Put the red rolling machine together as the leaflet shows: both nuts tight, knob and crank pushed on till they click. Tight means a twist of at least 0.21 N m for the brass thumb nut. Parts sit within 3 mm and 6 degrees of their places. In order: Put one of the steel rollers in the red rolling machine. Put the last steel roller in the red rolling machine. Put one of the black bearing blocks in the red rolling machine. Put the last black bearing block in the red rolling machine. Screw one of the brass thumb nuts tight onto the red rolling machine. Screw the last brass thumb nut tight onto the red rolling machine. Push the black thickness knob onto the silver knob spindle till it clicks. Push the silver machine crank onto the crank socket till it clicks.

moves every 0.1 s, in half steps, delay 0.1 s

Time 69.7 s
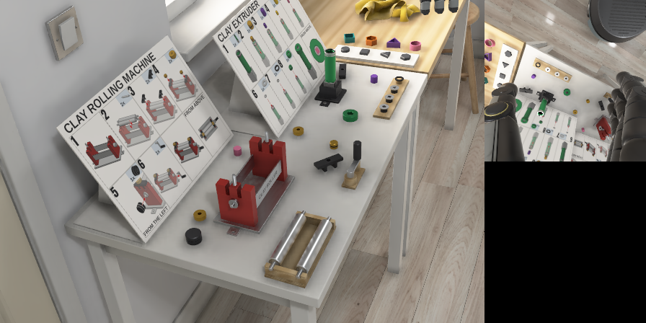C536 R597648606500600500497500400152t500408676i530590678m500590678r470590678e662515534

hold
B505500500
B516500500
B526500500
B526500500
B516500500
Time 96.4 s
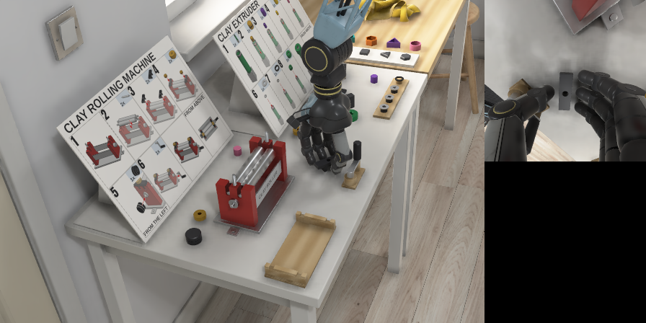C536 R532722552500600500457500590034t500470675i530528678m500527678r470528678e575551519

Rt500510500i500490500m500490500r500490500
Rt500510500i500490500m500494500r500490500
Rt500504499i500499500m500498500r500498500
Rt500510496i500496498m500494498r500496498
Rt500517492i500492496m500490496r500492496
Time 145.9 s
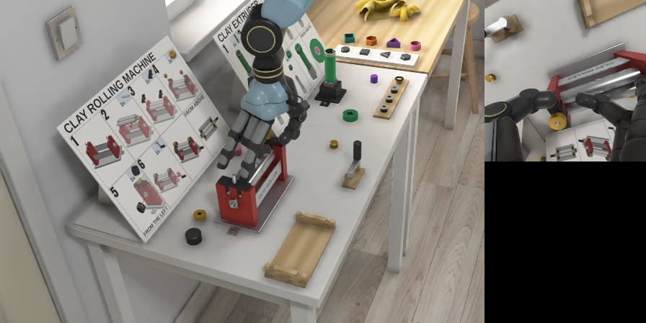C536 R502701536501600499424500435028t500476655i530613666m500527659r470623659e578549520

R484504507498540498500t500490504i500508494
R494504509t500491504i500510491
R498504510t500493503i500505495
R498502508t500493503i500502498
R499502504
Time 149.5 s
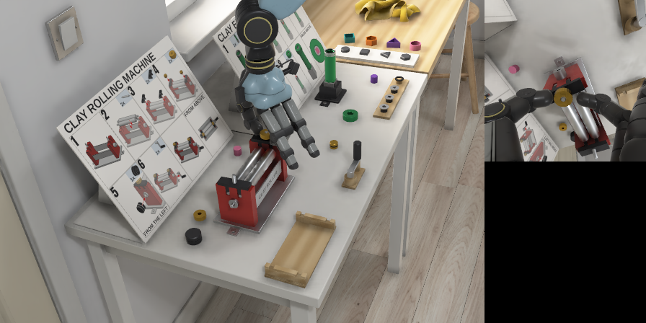C536 R497700545500600500560500420029t500472658i530622660m500524660r470624657e585556542

Rt500501498i500501499m500497498r500498502
Rt500505496i500498501m500491494r500493506
Rt500511495i500495504m500483491
Rt500511495i500493505r500492506
Rt500514495i500495504m500483493r500492506
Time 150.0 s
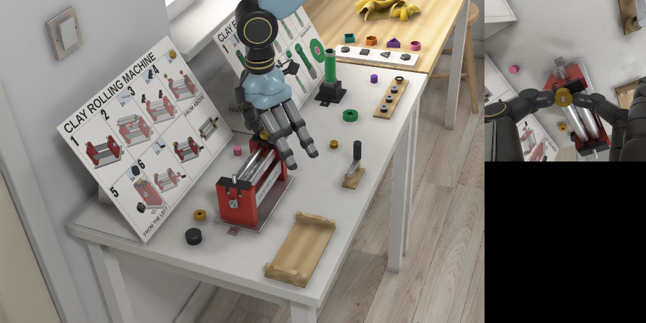C536 R497700545500600500560500420022t500474657i530616664m500519657r470619662e585556542

Ri500497502r500492506
Ri500499501r500492505
Rm500483491r500492505
Ri500498501r500492505
Rr500492505
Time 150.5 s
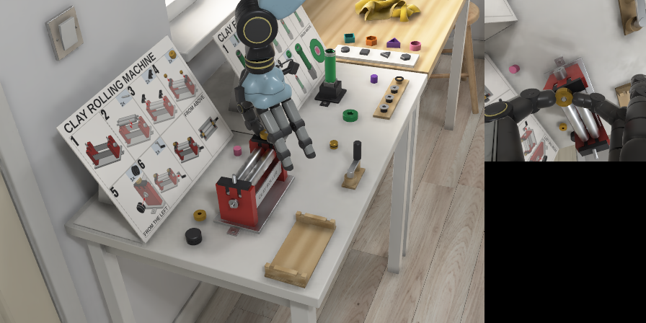C536 R497700545500600500560500420021t500475657i530609669m500519658r470607670e585556542

hold
R500500498500522500500i500496502
R500500498500562502500
R501500496500590502500i500495503
R503500496500600500500t500513494i500495503
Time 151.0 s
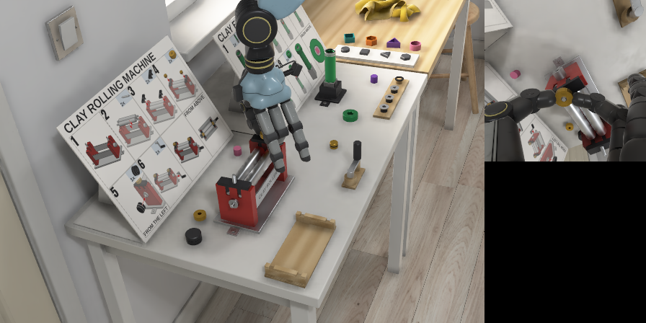C536 R497700545500600500543500410021t500475657i530604672m500519658r470599675e584555540

R501500496500602500500
R503500496500604500500
R503500495500604500500
R503500495500606500500
R503500495500606500500
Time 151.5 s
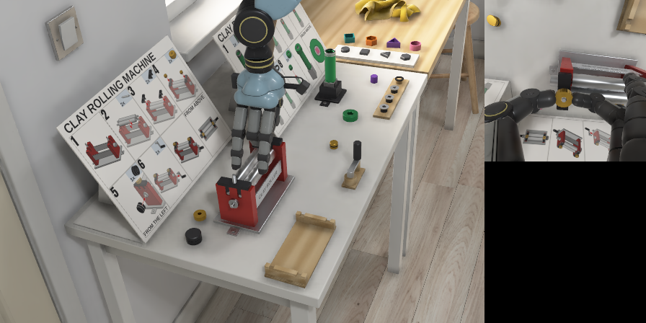C536 R497700545500600500453500412021t500475657i530600675m500519658r470599675e579551528

R501500494500606500500
R502500492500606500500
R502500492502606500500
R502500492502606500500
R502500490500604500500
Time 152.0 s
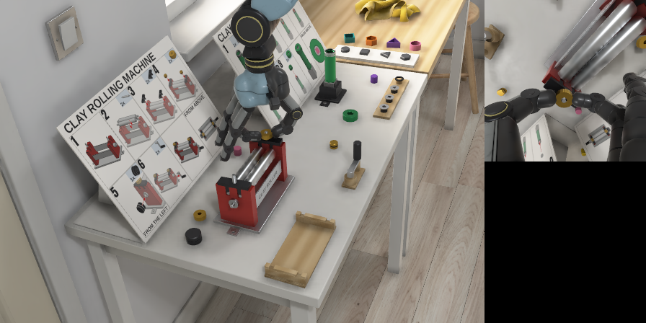C536 R497700546500600500400500498021t500475657i530600675m500519658r470599675e573550513

R502500490500604500500
R500500490500606500500
R500500490500606500500
R500500490500606500500
R498500491500604500500t500509495m500484493
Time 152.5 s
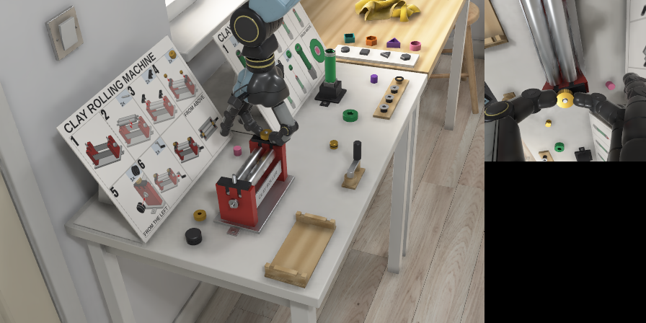C536 R497700546500600500433500574021t500477657i530600675m500521658r470599675e570551504

R498500491500604500500t500503499m500493498
R498500491500602500500t500499500m500499500
R498498491500580498500m500499500
R497498493500542498500t500498500m500498499
R499498496t500498500m500497499
